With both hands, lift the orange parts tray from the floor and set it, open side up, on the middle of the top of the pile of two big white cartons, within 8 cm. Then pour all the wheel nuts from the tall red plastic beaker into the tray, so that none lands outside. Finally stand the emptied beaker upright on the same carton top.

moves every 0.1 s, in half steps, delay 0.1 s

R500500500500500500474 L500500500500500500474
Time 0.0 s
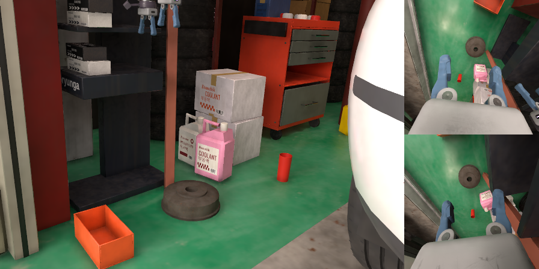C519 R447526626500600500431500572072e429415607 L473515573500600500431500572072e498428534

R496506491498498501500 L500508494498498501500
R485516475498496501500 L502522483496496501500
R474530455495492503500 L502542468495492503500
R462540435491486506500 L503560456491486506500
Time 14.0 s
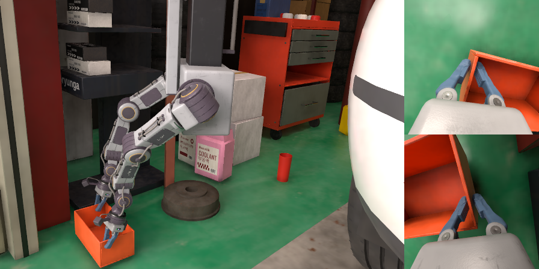C519 R400708585470593477438500579004e432599599 L425708524471593477438500578004e455606513

R477392469500502500500 L471388466500504500500
R480384464500508500500 L462382458500508500500
R487382464500514500500 L455382454500514500500
R493384467499520498500 L448384452500520500500
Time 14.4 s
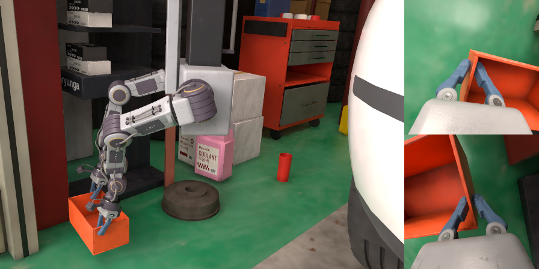C519 R396690580469593478441499581004e424581594 L420690518470593478440500580004e443590503

R500386469499524498500 L445384454500524500500
R506384474499526498500 L441384457500526500500
R508382477500528500500 L442382461500528500500
R513380480500530500500 L444378469500530500500
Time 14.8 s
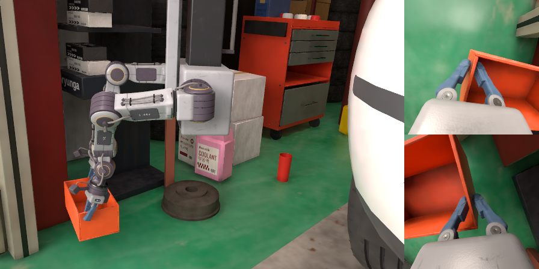C519 R396670575467593482453500588004e423561590 L411671510467593482452500588004e437571493

R518380483500530500500 L446376475500530500500e514396449
R521376486500530500500 L449374480500530500500
R524374490499530498500 L451372486501530502500
R525372492499528498500 L457370493501528502500
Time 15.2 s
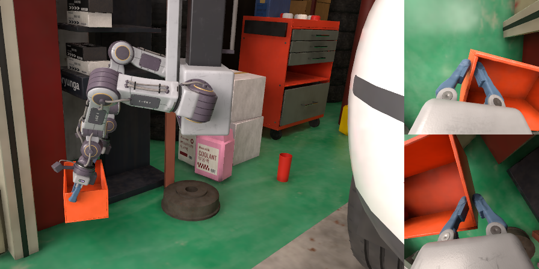C519 R400650572464592488469500595004e428542588 L403650506465593488468500595004e439553484

R524372496499526498500 L462368497501526502500
R520370497502520499500 L469366500500522500500
R514368498502516499500 L476366502500516500500
R508366500 L484364502500510500500
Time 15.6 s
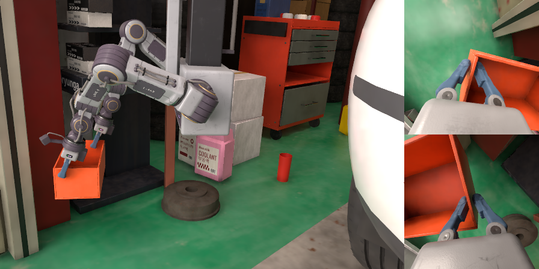C519 R403628571463593493483500599004e439522589 L397628506464593494483500598004e445537479

R502364499 L492364500
R500364500 L494362500e553434490
R498364501 L496362499
R498364501 L496362499
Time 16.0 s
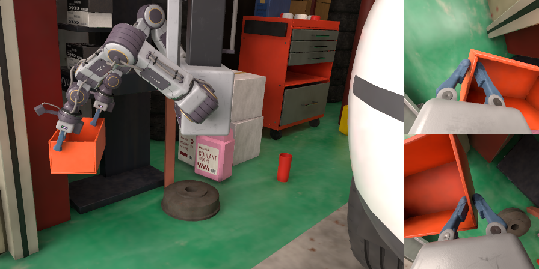C519 R404605571463593495486500599004e454508595 L395606506464593495486500599004e453525478

R496364499e576464553 L496362499
R496364499e550478574 L498364499
R496366501e523492587 L498364499
R498374501e507500581 L496374501
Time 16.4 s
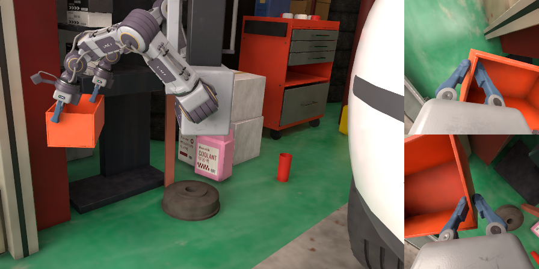C519 R404583571463593495485499599004e467501604 L395583505464593495486500599004e462515479

R498386501e499504558 L496386501501500502500
R498408501e499504535 L496408499
R498430499e499502519 L498428499
R498458499e498502509 L499456498
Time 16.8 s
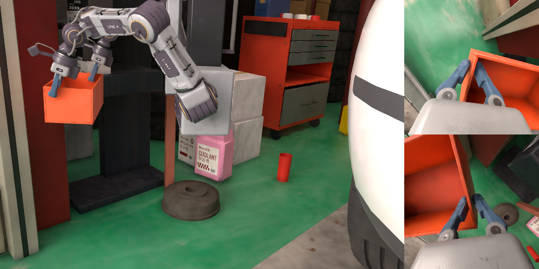C519 R404565571463593495485499599004e468501614 L395565506463593495486500599004e468510483

L499476498
R500492500
hold
hold
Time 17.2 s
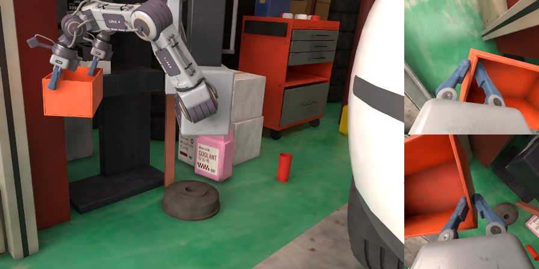C519 R404561571463593495485500599004e468502615 L395561506463593495486500599004e470508485

hold
B498499500
B494497500
L501500502 B488495500
B481492499
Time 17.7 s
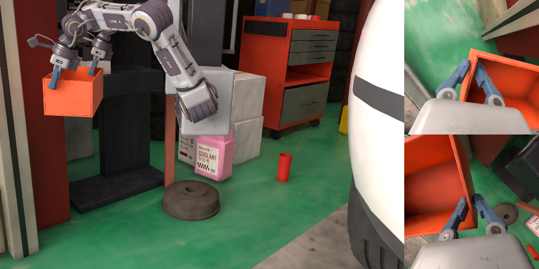C519 R404561571463593495486500599004e469502616 L395560506463593495486500599004e470508486

B475489499
B469486499
B463484498
B457482498
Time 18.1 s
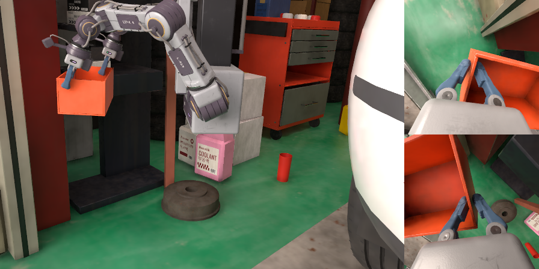C519 R414561578463593495486500599004e479502622 L404561512463593495486500599004e479508492

B453480498
B448478498
B444476498
B441475498
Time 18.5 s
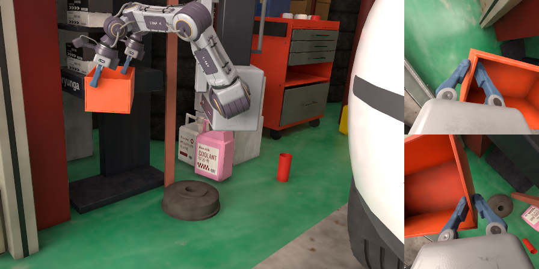C519 R432561589463593495486500599004e497502633 L423561524463593495487500599004e497508503

B438473497
B435472497
B433472497
B433472497
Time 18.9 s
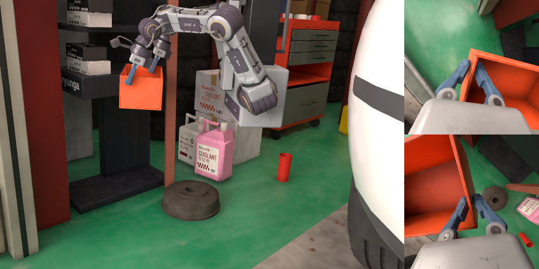C519 R457561605463593495487500599004e523502648 L447561539463593495488500599004e522508518

B433471497
B432471498
B433471498
B435472497
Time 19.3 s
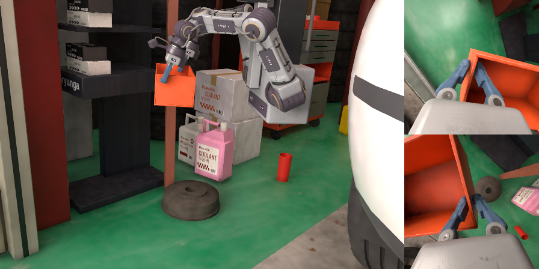C519 R484561622463593496488500599004e550502664 L474561556463593496488500599004e548508534

B437473497
B439474498
B442475498
B446477498
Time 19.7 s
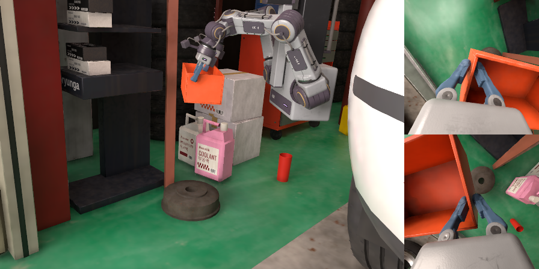C519 R510561637463593496489500599004e576502679 L499561572463593496489500599004e573508549

B451479498
B456481498
B461483498
B466486498
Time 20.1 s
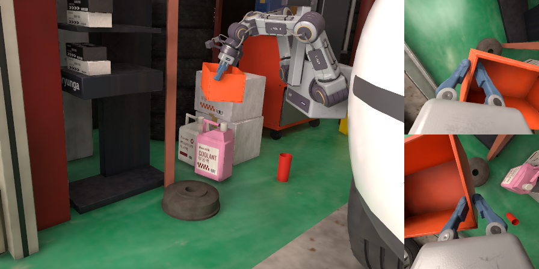C519 R531561649463593496489500599004e597502691 L520561584463593496490500599004e593508561

B472488499
B479491499
B485493500
B491496500
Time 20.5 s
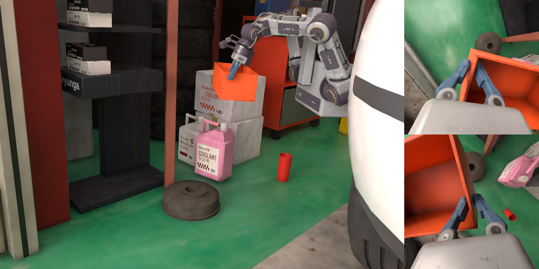C519 R543561656463593496490500599004e609502698 L532561591463593496490500600004e605508568

B497498498
B503495492
B508488483
B512479473
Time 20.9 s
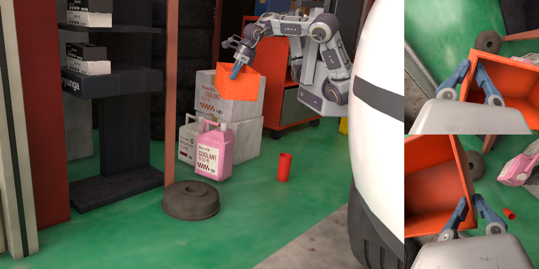C519 R545561658463593497491500600004e611502700 L533561593463593497491500600004e606508570

R494498510500500500500 B515472463
B518465454
R499498504 B521459445
B524453438
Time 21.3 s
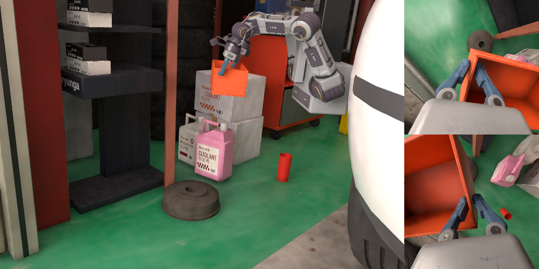C519 R540561679463593500501500600004e611502714 L521561616463593500501500600004e592508585

B526448432
B528444427
B530441422
B530439419
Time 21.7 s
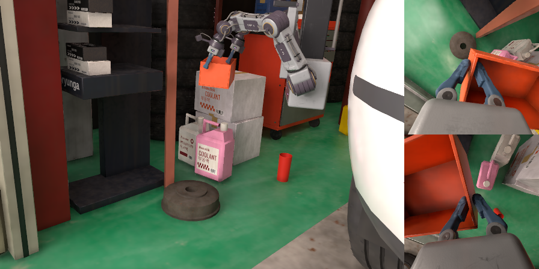C519 R539561720463593508521500598004e615502740 L508561661463593508521500598004e571508617

B530438418
B531438418
B531439419
B529441422
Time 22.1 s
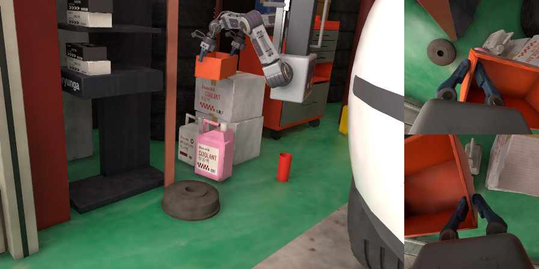C519 R548561769466593516544500590004e626502769 L504561719467593516544500590004e554508661

B528444426
B527447430
B525452436
B522458443
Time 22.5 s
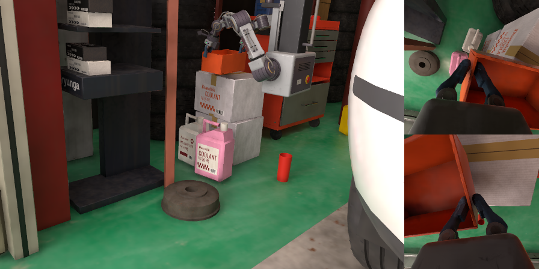C519 R566561811471593523562500578004e643502793 L512561772471593523563500578004e549508704

B519464452
B516471461
B512478470
B508486480
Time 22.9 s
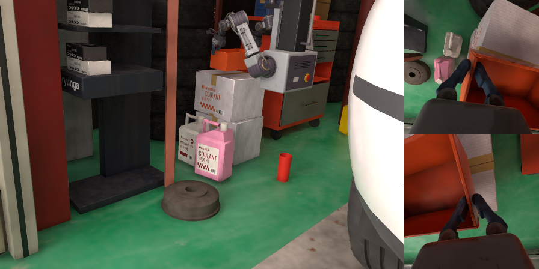C519 R584561836474593528573500568004e657502807 L525561806475593528574500568004e550508732

B504493490
hold
hold
hold
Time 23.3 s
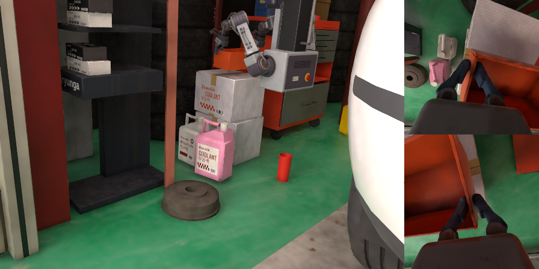C519 R589561841476593529576500565004e661502810 L529561814476593528576500565004e552508740

hold
hold
hold
hold
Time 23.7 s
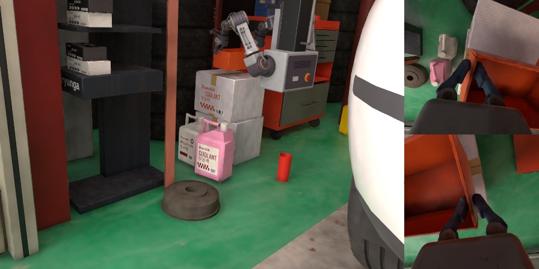C519 R589561841476593529576500565004e661502810 L529561814476593528576500565004e551508739

R491502513e491504513 L492500510
R483504529e480510526 L484504527
R470510551500498500500 L473510546500498500500
R463518563 L464518559
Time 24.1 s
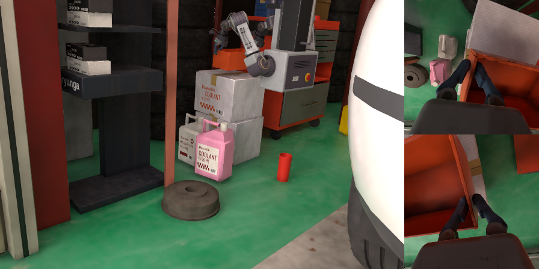C519 R588561842476593528576500565004e659502812 L528561815476593528576500565004e552509741

R464534559 L465534557
R471546547 L472546544
R482550527 L482550527
R493544512 L491546515
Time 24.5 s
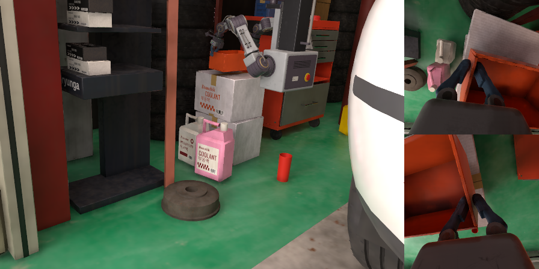C519 R582566852476593528575500566004e652505817 L522566824476593528575500566004e552514751

R497534505 L497534505
R500524500500498500524 L501524502500500500524
R500512500 L500512500
hold
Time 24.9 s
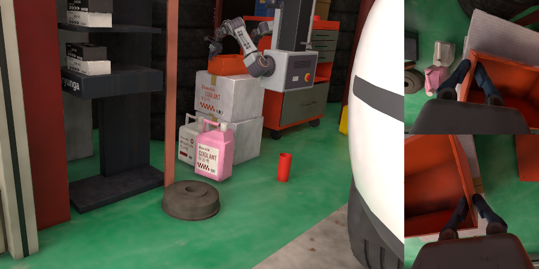C519 R581573854475593528575500566004e650507820 L521572826476593528575500566004e550517752

hold
hold
hold
hold
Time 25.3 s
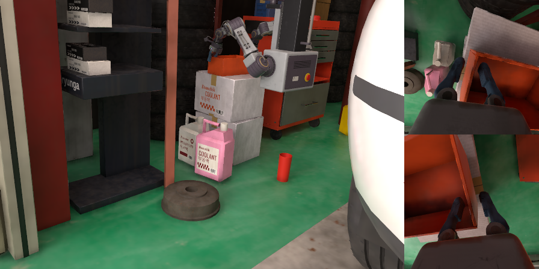C519 R581573854475593528575500566030e650507820 L521573826476593528575500566029e549517752

hold
hold
R500486500 L500480500
R500470500 L499458498
R500448500 L501428489
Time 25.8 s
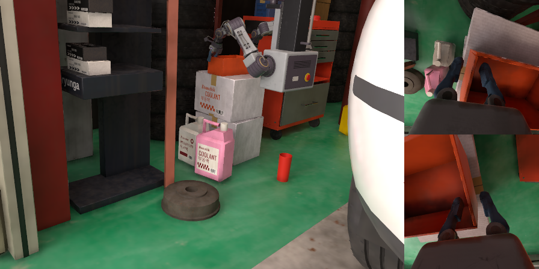C519 R581573854475593528575500566030e650507820 L521573826476593528575500566030e550517752

R506434498500500500540 L504412476500498500540
R519430495497500497540 L510424444497498497540
R537436490492502492540 L515448415492500494540
R556454485484502488540 L519476390484500488540
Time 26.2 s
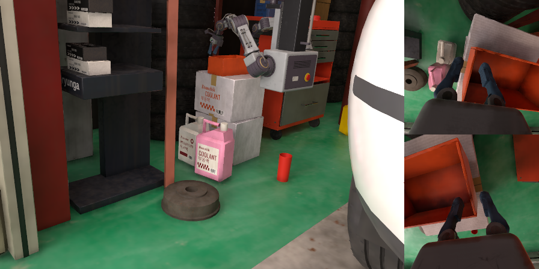C519 R582563854475593528575500566032e652505816 L522560822476593528575500566030e554512749

R572472481478502481500 L520490379477500481536
R582488481474500478500 L521498375473500476500
R588498481471502475500 L523500376471500475500
R588500479471502477500 L523502376471502475500
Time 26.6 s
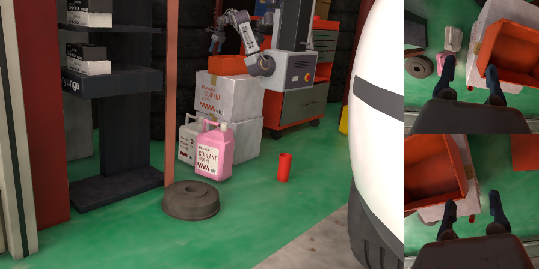C519 R593557851484597518575500566065e656503813 L525557803484597518575500566061e553506736

R586502480473502476500 L522502379471502477500
R572502481478500481500e513498495 L518502394477500481500e506490453
R556502485486500485500e511500501 L516502417484500488500
R533502491492500492500e506502507 L510502450490500492500
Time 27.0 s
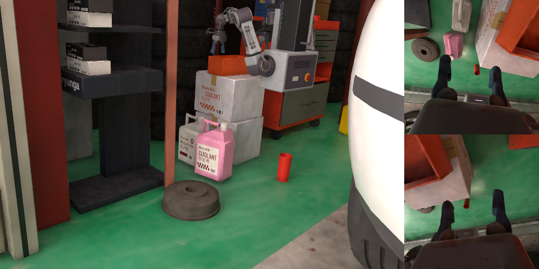C519 R607557848496600503576501565072e660502810 L528557783497600504576500565071e555504726

hold
R506502500
R502500501
hold
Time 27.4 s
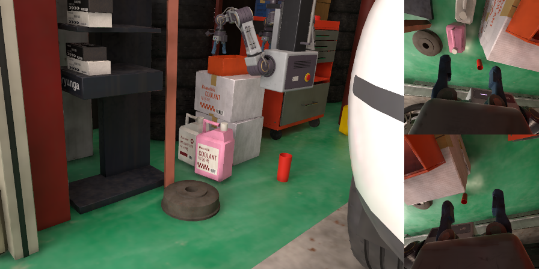C519 R611557847499600500576501565072e661502811 L530557777500600500576500565071e555503723

L499500498
B498502499
B493507496
B485515491
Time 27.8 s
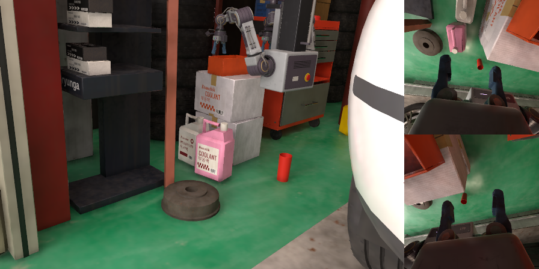C519 R611557847500600500576500565072e661502811 L530557777500600500576500565071e555503723

B476523486
B469530481
B463535478
B459540475
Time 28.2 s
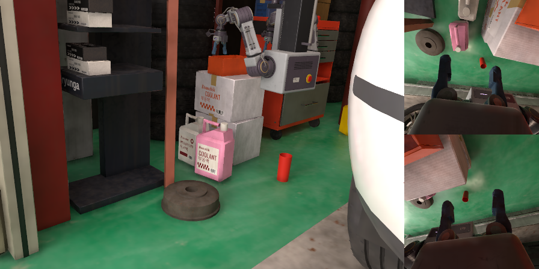C519 R614557835500600500578500562072e662502797 L530557768500600500578500562071e553503713

B455544473
B453547471
B452548470
B452548471
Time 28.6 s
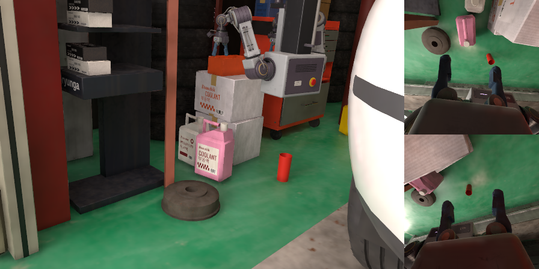C519 R619557809500600500583500556072e664502768 L530557749500600500583500556071e549503693

B454545472
B457542474
B462538476
B468532480
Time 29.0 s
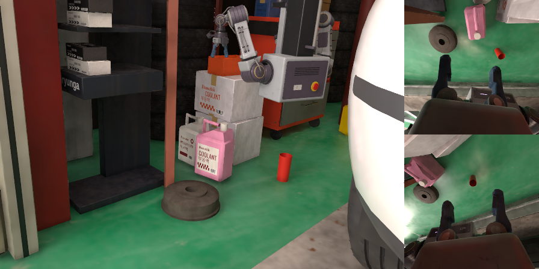C519 R622557782500600500587500549072e664502737 L528557729500600500587500548071e542503672

B474525484
B481518489
B489510493
hold
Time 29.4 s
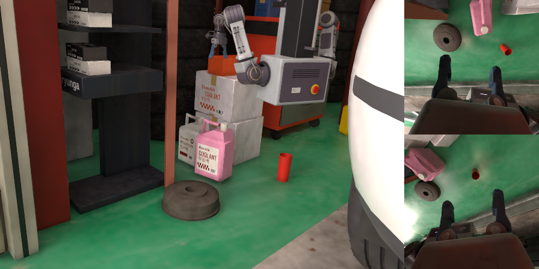C519 R622557765500600500590500544072e662502719 L526557718500600500590500544071e537503660

hold
hold
hold
hold
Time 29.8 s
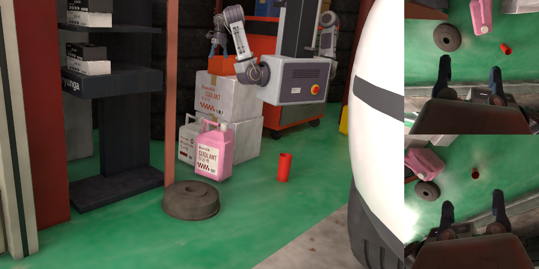C519 R623557765500600500590500544072e662502718 L526557718500600500590500544071e537503660

hold
hold
hold
R498520501
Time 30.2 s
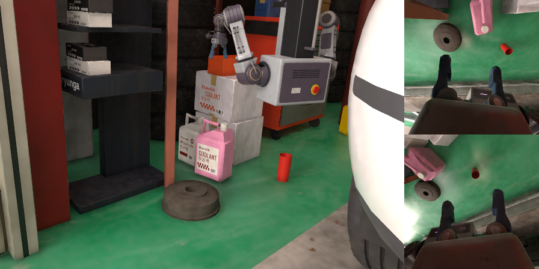C519 R623557765500600500590500544072e662502718 L526557717500600500590500544071e537503660

R494544500
R492574500
R488594503
R486614504
